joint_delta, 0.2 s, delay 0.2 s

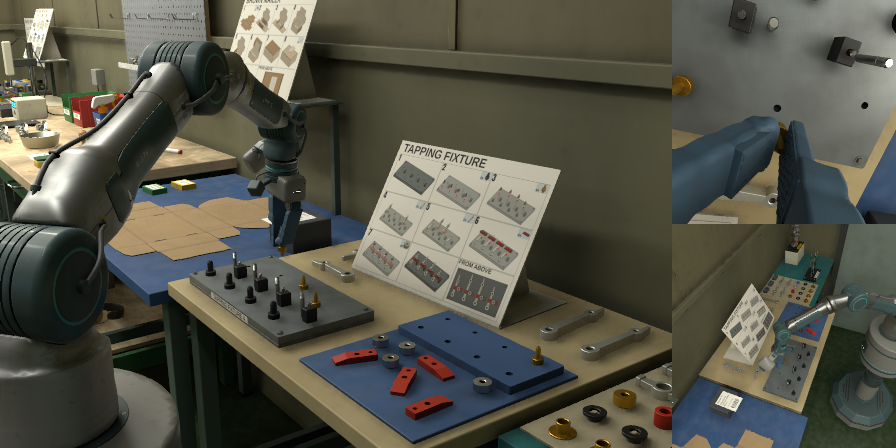R joints -33 58 56 6 62 36, 647 422 92, 1 12 -99, 10 99 12, 6. Torso joints 225. Base. Camera -196 -820 560, 60 75 -28, 78 -63 -3

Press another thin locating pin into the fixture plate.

R496508493503496502498 B500500500
